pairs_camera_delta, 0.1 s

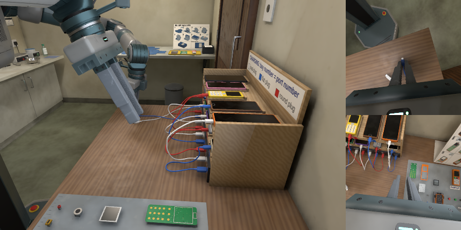R -82 -3 442, 41 83 38, -8 45 -89, 23. L -175 -10 915, -17 86 48, 25 -44 86, 11. Camera 416, 0 -89 -45

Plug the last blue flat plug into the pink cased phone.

R: position x=+0 y=+0 z=+0 | L: position x=+2 y=-6 z=-4 rotation rx=+0.1 ry=-1.1 rz=-1.1 grip=-11
